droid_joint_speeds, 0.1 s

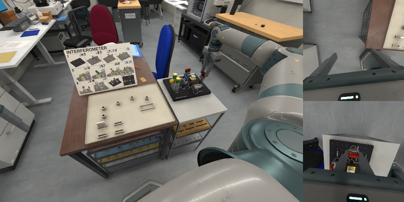R joints 80 75 -79 69 -93 91 -81, 542 -719 856, -1 0 -100, -96 26 1, 39. L joints 84 55 -71 110 91 -104 53, 561 330 937, 0 0 -100, -1 -100 0, 128. Torso joints 617. Camera 123 -41 1341, 58 -34 -74, -50 -86 0

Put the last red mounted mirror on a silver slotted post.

[0.00, -0.02, 0.00, -0.05, 0.00, -0.01, -0.03, 0.77, 0.00, 0.00, 0.00, 0.00, 0.00, 0.00, 0.00, 0.00, 0.000]
